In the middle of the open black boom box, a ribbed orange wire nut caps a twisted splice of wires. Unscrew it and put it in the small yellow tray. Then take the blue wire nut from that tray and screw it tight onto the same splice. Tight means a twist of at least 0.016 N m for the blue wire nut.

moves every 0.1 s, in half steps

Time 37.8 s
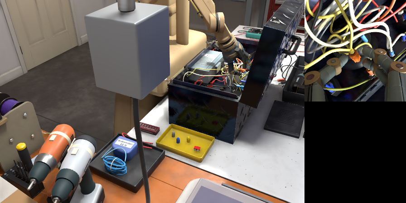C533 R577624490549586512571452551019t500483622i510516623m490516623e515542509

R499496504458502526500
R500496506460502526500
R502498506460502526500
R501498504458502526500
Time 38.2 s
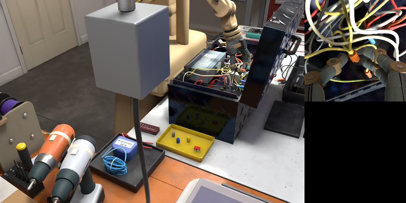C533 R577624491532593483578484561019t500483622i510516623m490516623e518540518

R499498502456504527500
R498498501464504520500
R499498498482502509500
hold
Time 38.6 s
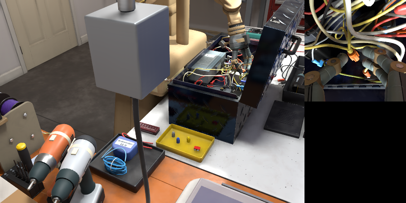C533 R577624491518590460579511560019t500483622i510516623m490516623e523543525

hold
hold
hold
hold
R495498497
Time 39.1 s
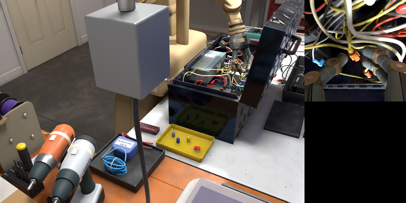C533 R577624491518590460579511560019t500483622i510516623m490516623e523543525

hold
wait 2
Rt500505500i500495500m500495500
R498500501
R498500501500498500500i500495500m500495500
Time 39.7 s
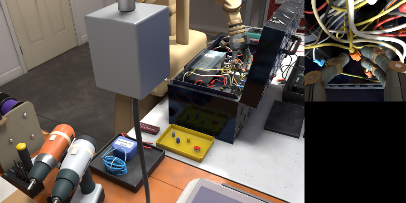C533 R577624491518590460579511560014t500486622i510513623m490513623e523543524

Rt500505500i500495500m500495500
Rt500504500i500495500m500495500
Rt500504500i500495500m500495500
Rt500499500i500499500m500495500
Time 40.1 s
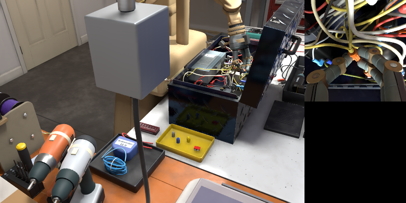C533 R577624491518590460579511561005t500489622i510509624m490508624e523543524

R498498499503500497500t500501500i500498500
R496498499514500492500t500505498i500496498m500498499
R493500498525500487500t500508497i500494497m500498498
R495500495528498482500t500506498i500496498m500499499
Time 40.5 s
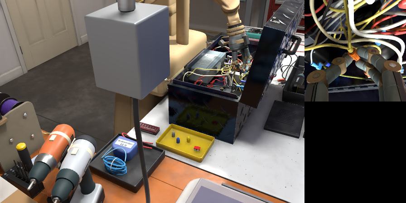C533 R577624491523592470579500561003t500490622i510508623m490506623e521541522

R495500495530498481500i500495498m500498499
R495500495530500481500
R496500495530500481500
R495500497530498481500
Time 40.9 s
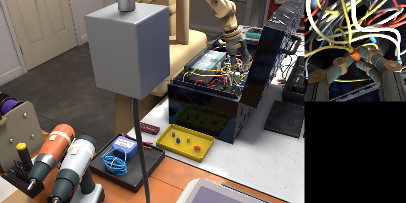C533 R577624490536593491577476559002t500491622i510509623m490506623e517540516

R495500497530498481500
R497500497529498479500
R497500497529498479500
R497500497530498481500
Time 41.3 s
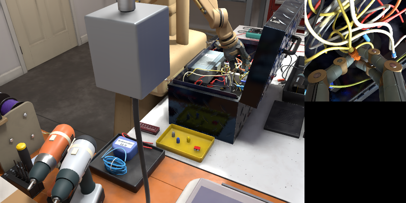C533 R577624490549586512571453552002t500491622i510509623m490506623e515542509

R497502497530498481500
R497502497529498479500
R495502497529498479500
R495502497530498481500
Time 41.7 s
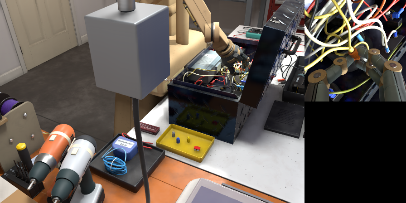C533 R577624489560574531562432540002t500491622i510509623m490506623e514548501

R497502497530498481500
R498504499530500481500
R496504499530500481500
R495502497530498481500
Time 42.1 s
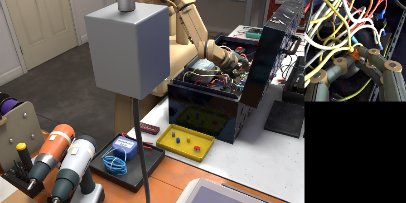C533 R577625489569556546552417522002t500492622i510509623m490506623e513557494

R495502497528498482500
R496502499517500487500
hold
R498498501
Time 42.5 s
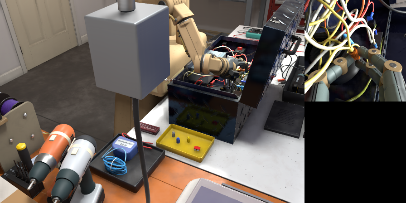C533 R577625489573542554544411511002t500492622i510509623m490505623e512564491

hold
hold
Ri500495499
Rt500500499i500498499m500501500
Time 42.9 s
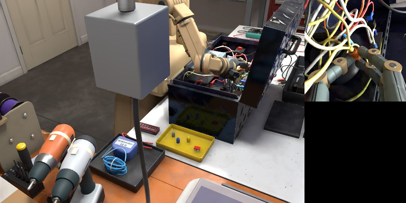C533 R577625489573543553544411511002t500492622i510509624m490505623e512564491

Rt500495500i500503499m500506500
Rt500492500i500507499m500510500
Rt500492501i500507500
hold
